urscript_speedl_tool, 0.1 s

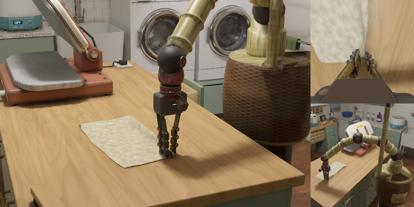R 43 584 1318, -2 100 -2, 89 2 46, 18. Camera 1505, 0 32 95, 100 0 0

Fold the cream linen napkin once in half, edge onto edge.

speedl(in_tool([0.000, 0.000, 0.000, 0.00, 0.00, 0.00]), a=5)
rq_move(230)
